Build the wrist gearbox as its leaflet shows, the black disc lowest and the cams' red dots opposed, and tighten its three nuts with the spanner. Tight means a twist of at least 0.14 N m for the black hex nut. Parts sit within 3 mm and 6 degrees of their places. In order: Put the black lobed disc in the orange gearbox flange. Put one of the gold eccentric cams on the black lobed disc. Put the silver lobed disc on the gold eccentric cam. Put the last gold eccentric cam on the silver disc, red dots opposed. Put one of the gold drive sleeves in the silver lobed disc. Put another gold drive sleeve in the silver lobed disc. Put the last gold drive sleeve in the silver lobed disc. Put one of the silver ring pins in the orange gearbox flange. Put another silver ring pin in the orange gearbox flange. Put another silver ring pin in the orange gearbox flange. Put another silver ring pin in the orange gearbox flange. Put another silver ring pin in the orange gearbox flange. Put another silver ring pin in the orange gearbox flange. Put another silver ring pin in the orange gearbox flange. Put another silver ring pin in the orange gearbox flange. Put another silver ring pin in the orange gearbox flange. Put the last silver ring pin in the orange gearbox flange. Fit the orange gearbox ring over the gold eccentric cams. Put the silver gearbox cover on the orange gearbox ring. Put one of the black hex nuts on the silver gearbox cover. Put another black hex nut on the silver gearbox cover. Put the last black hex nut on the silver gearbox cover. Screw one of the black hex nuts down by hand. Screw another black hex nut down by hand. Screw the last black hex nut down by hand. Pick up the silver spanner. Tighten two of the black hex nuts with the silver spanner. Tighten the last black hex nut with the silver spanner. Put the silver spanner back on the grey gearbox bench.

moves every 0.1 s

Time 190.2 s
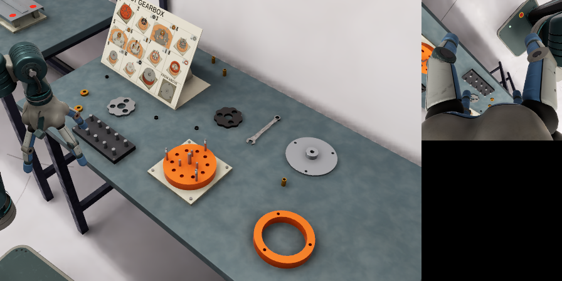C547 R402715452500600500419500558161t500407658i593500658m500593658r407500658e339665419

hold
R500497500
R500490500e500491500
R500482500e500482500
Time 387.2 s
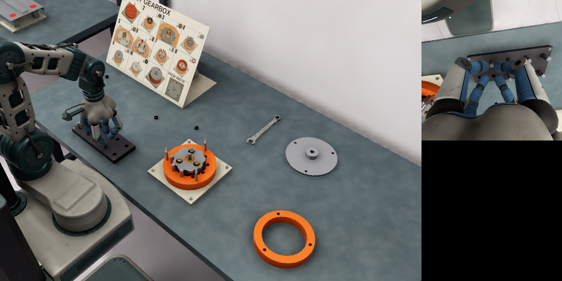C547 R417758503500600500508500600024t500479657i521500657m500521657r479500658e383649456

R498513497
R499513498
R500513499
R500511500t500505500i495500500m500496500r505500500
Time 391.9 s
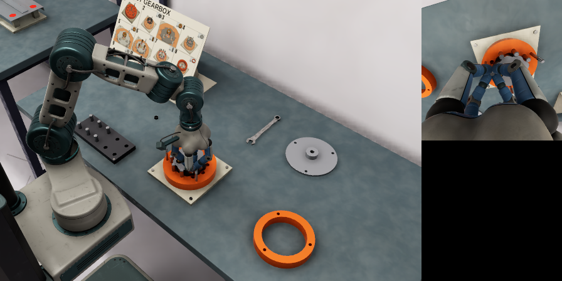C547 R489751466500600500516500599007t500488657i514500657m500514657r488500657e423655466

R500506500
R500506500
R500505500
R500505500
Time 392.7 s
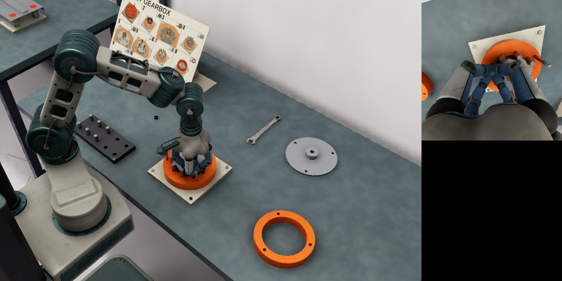C547 R489755466500600500516500599007t500488657i514500657m500514657r488500657e425656466

R500505500
hold
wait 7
Rt500503499i494500497m500494497r506500497
Rt500501500i500500499m500501500r501500500
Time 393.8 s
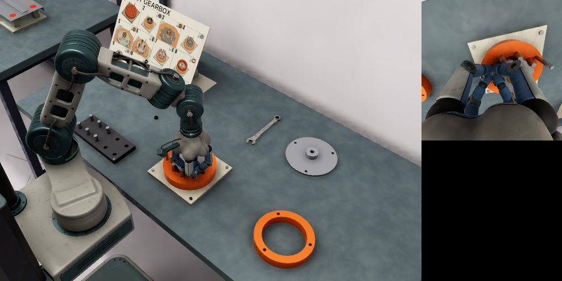C547 R489757466500600500516500599008t500488657i514500657m500514657r488500657e426656466

Rt500498500i502500500m500502500r498500500
Rt500496500i504500500m500504500r496500500
hold
Rm500502500
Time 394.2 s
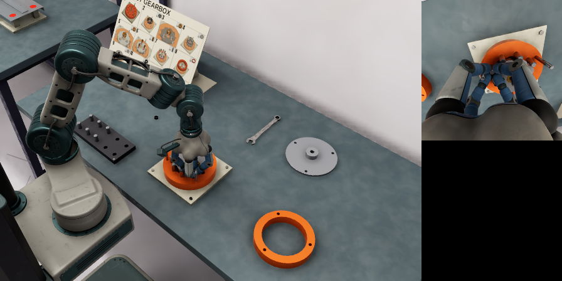C547 R489757466500600500516500599014t500484657i516500657m500517657r484500658e426656466

hold
hold
R500494500i499500500
R500485500i499500500
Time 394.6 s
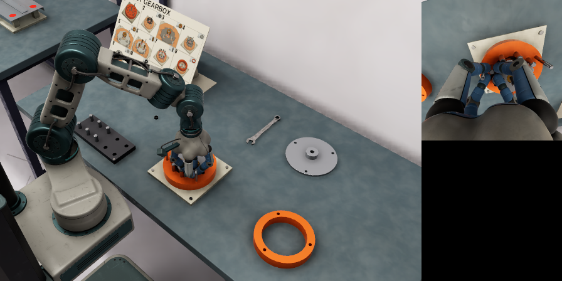C547 R489757466500600500516500599016t500484657i518500657m500518657r483500658e425656466

R499476501m500498500
R497469502m500499500r499500500
R490471508t500496500i504500501m500503501r495500500
R479482516t500495500
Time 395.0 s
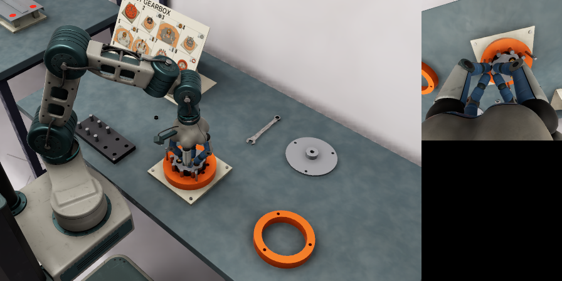C547 R487744468501600500516500599016t500483657i517500657m500517657r482500658e419653466

R467494525500499501500
R458501531i502500500m500502500
R453504535500498500500
R450506536m500501500
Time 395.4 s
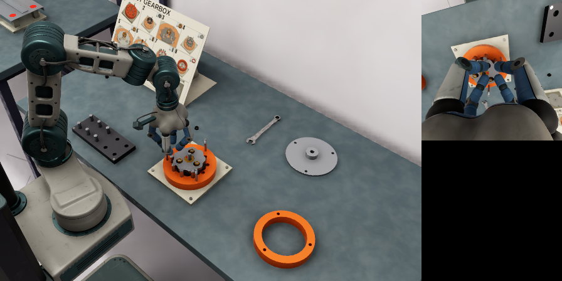C547 R470744480500600500514500599023t500479657i521500658m500521657r478500658e405651466

R450508537500498501500i501500500
R451510537
R452511536500498501500
R451512536
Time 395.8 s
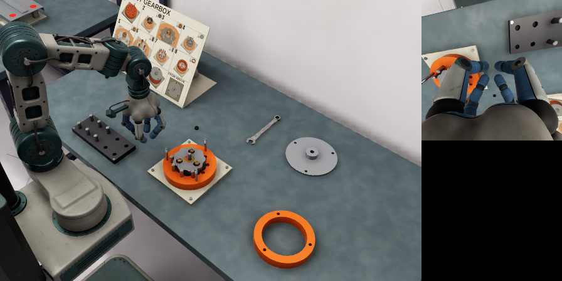C547 R450748496500600499512501599024t500479657i522500658m500521657r478500658e394650464

R451513536501498500500
R451514536
R454513534501498501500
R458512532
